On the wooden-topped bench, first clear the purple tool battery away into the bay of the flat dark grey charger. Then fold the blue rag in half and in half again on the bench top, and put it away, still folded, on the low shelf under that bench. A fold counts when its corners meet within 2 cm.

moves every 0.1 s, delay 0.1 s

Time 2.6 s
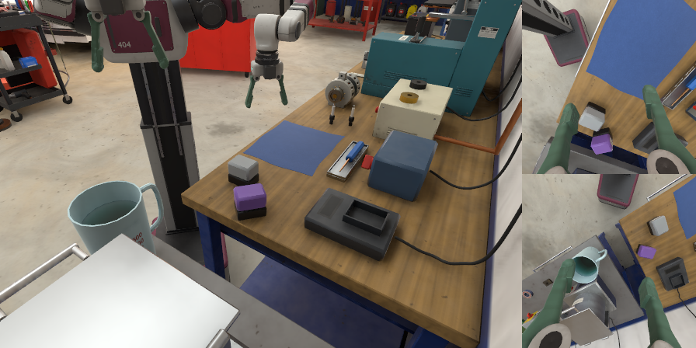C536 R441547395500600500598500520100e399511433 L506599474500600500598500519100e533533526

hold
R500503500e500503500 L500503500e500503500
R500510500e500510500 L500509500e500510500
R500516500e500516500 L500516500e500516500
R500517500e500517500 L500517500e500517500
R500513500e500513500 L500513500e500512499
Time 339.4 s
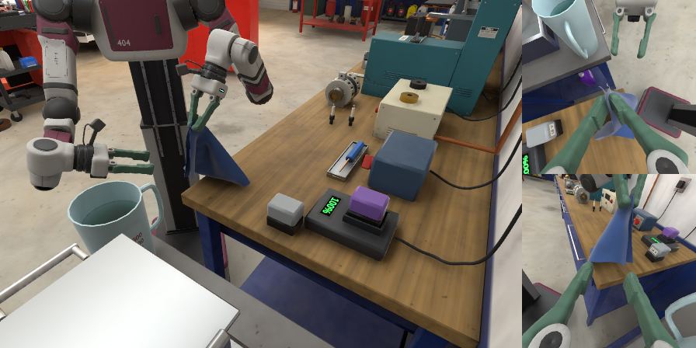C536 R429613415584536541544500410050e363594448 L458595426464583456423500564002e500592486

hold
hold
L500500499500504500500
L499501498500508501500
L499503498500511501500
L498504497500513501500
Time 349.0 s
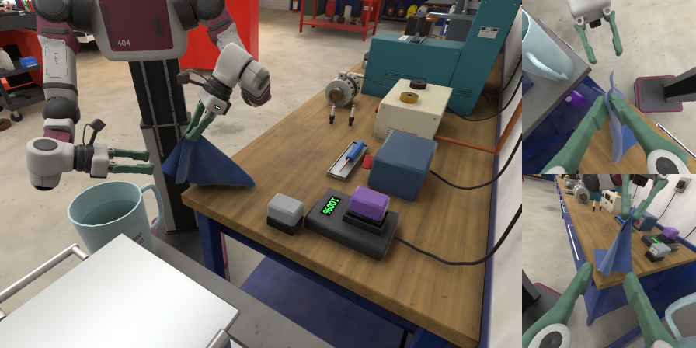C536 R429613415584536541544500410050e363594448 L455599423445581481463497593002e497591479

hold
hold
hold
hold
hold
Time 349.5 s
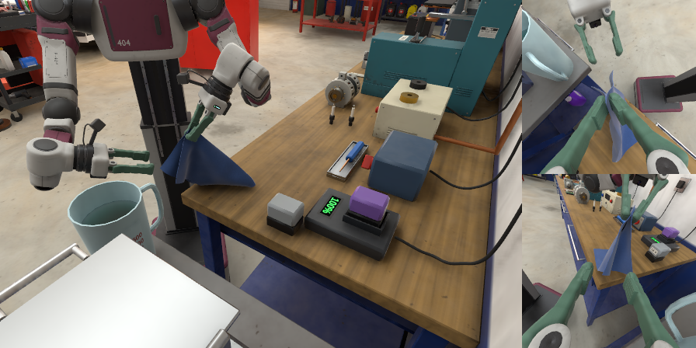C536 R429613415584536541544500410050e363594448 L455599423445581481463497593002e497591479

hold
hold
hold
hold
hold
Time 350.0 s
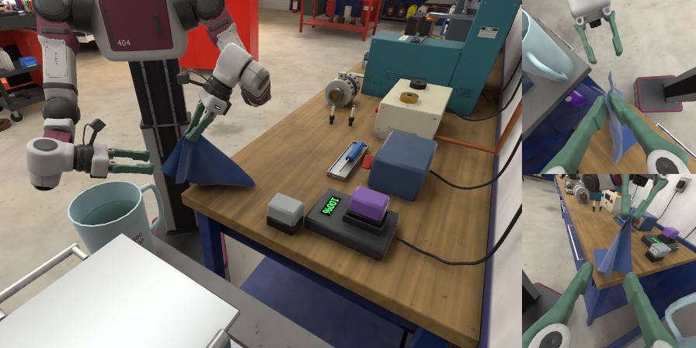C536 R429613415584536541544500410050e363594448 L455599423445581481463497593002e497591479

hold
L498500499499501497500
L497500498498502494500
L495499498498501494500
L494499498497498495500
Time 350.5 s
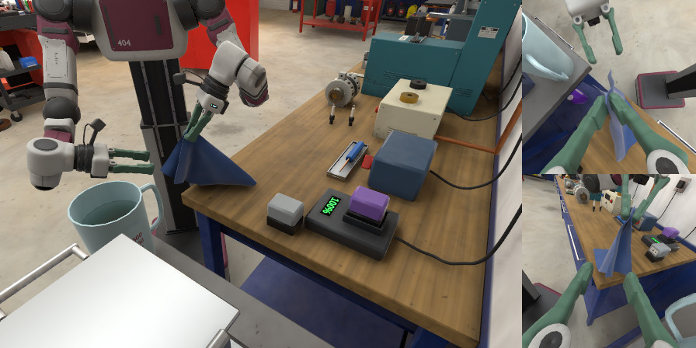C536 R430613415584536541544500410050e363594448 L455599422450584480464501593002e495591478

L496500499
hold
L500500500
hold
hold
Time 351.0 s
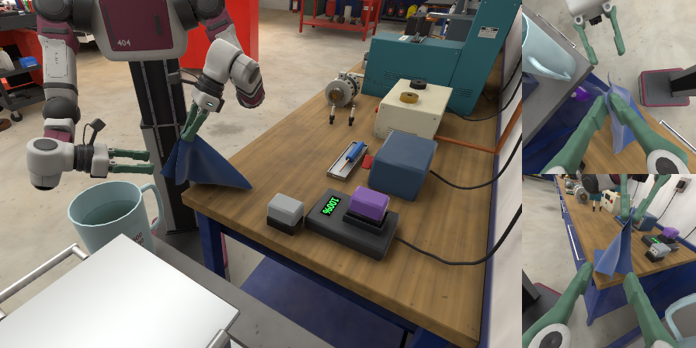C536 R430613415584536541544500410050e363594448 L453599422453585477463504593002e493591477

hold
hold
hold
hold
hold
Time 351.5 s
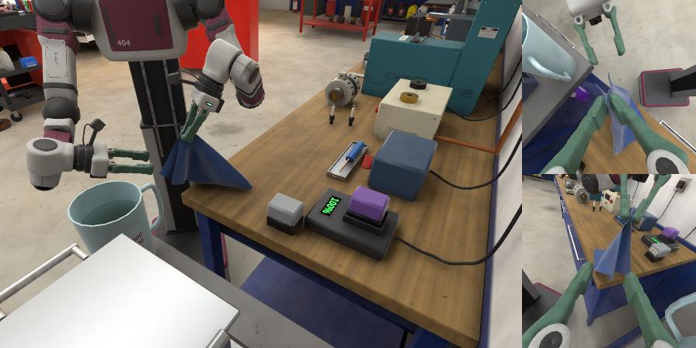C536 R429613415584536541544500410050e363594448 L453599422453585477463504593002e493591477

hold
hold
hold
hold
hold
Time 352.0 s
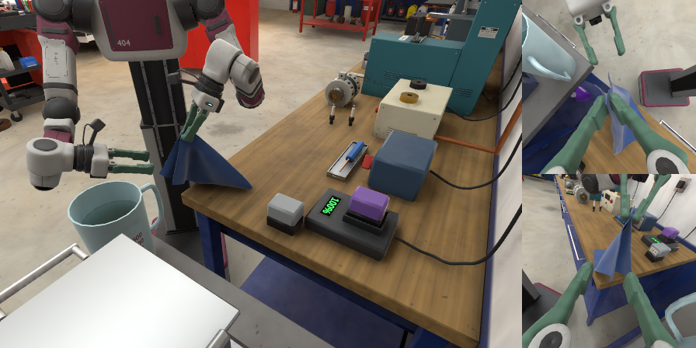C536 R429613415584536541544500410050e363594448 L453599422453585477463504593002e493591477

hold
hold
hold
hold
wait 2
R499502498500500499540
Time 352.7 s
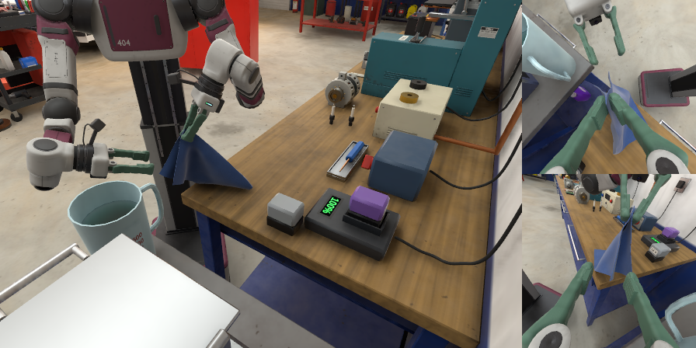C536 R429613415584536541544500410050e363594448 L453599422453585477463504593002e493591477

R499504496501501498540
R499504495501501497540
R499505495501500497540
R500506495502500497540
R501505495502501497540
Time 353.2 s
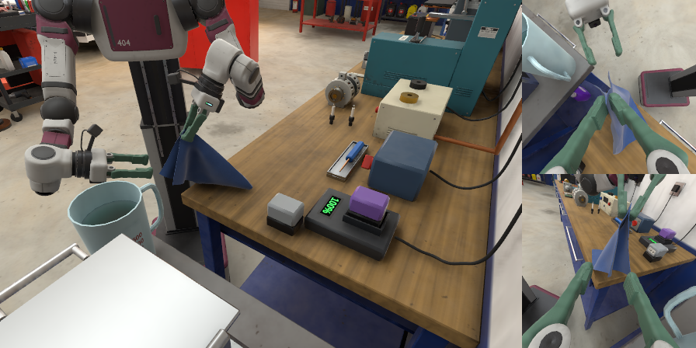C536 R429615413586531541543500410057e363592446 L453599422453585477463504593002e493591477

R502506496501501497538
R503507497501501497500
R506508497501501497500
R509509498501501498500
R511508499501501498500
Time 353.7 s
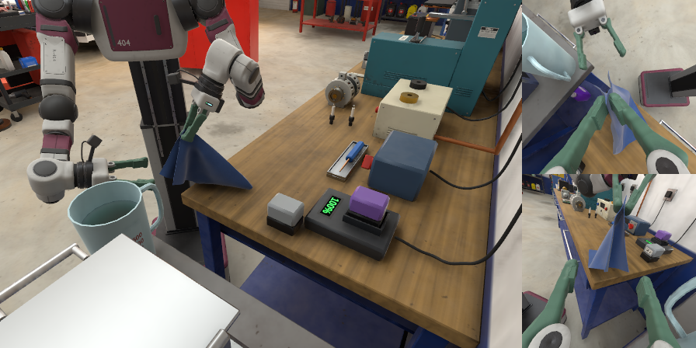C536 R431619411588525541542500409097e365590443 L453599422453585477463504593002e493591477

R511506500501501498500
R510504502
R510503504500500499500
R511502505501500498500
R511502505
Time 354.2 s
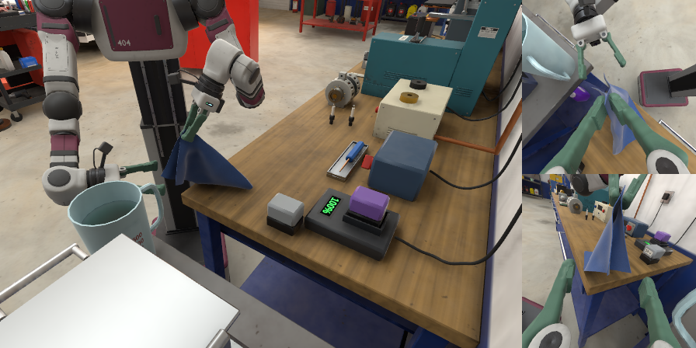C536 R437622412589521541541500409100e371587441 L453599422452585478463504593002e493591477

R510502505
R509502505500500499500
R508501504
R507501503
R506501503
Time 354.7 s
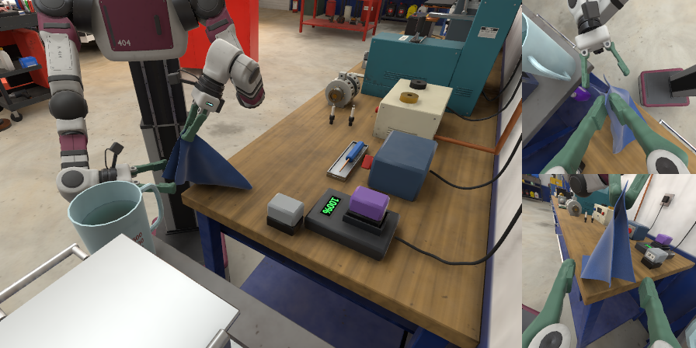C536 R442623415589519541541500409100e374587442 L453599422452585478463504593002e493591477

R505501503
R505501502
R505501502
hold
hold
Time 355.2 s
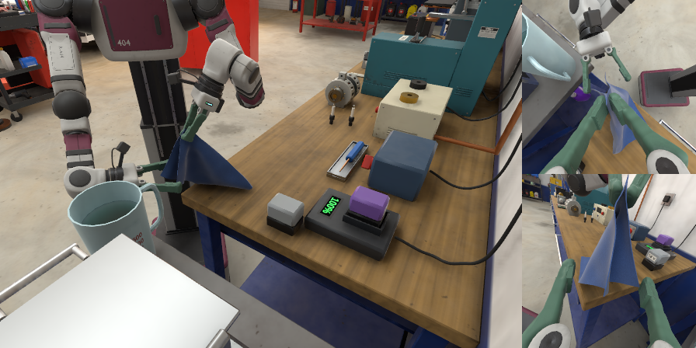C536 R445623416589519541541500409100e375587443 L453599422453585477463504593002e493591477

R500500500
hold
hold
hold
hold
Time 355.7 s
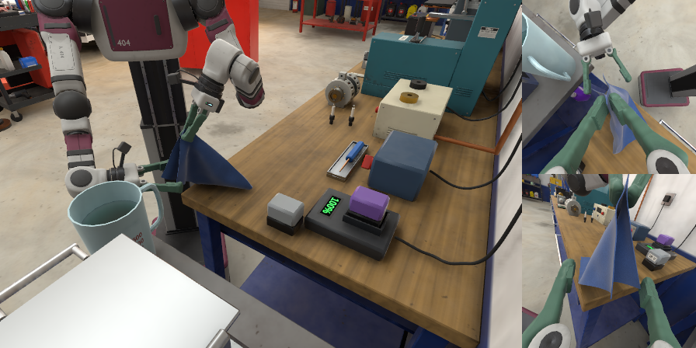C536 R446623416589519541541500409100e375587443 L453599422453585477463504593002e493591477

hold
hold
hold
hold
hold
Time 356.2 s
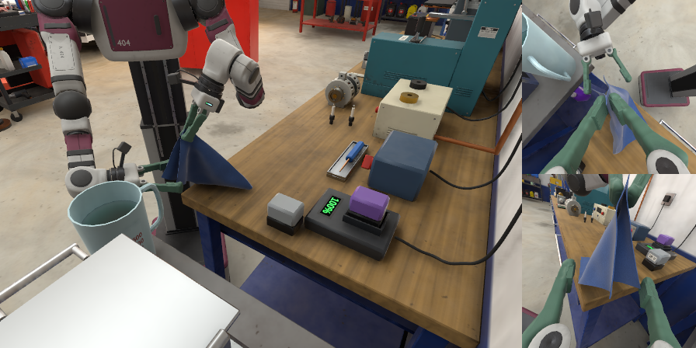C536 R446623416589519541541500409100e376587443 L453599422453585477463504593002e493591477

R502500500
R505501500
R507501500
R506500499500500500488
R500499499
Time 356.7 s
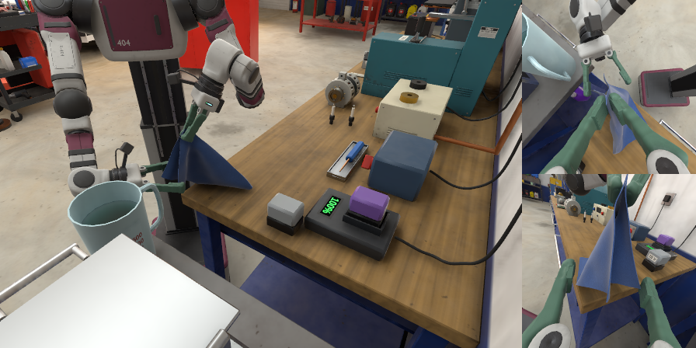C536 R448624416589519541541500409100e377585441 L453599422453585477463504593002e493591477

R494498498500500500475
R490498498
R489498497500500500462
R491499498
R493498498500500499460
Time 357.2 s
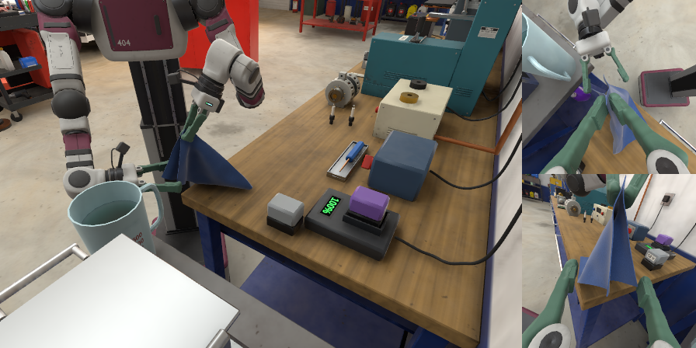C536 R444623415589519541541500409084e375586442 L453599422453585477463504593002e493591477

R494499499
R495499499500500500466
R496499500
R496499500500500500473
R497499500
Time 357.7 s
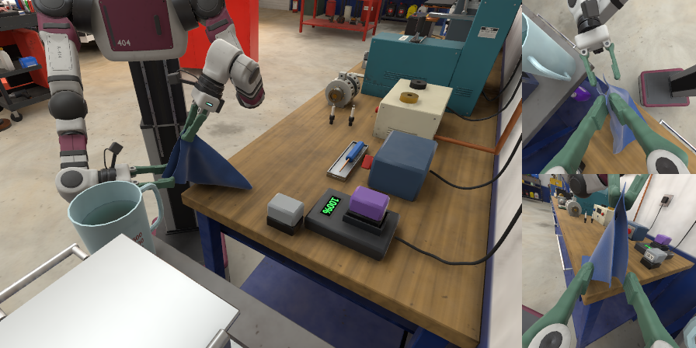C536 R441622414590518541541500409044e373587442 L453599422453585477463504593002e493591477

R498500501500500500481
hold
R500499501
R500499501
hold
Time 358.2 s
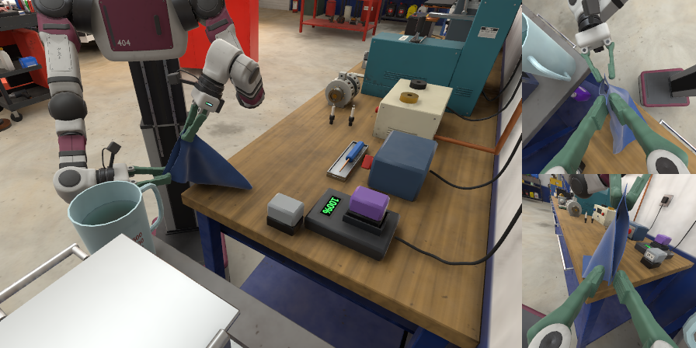C536 R440622414590518540541500409016e372588443 L453599422453585477463504593002e493591477

hold
hold
hold
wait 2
L498500502
L496499504
